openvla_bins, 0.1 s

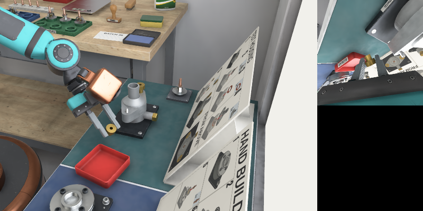R -129 62 802, 54 84 7, 76 -52 39, 28. Camera 569, 3 -82 -57

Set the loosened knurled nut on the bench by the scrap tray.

126 131 131 116 125 121 0
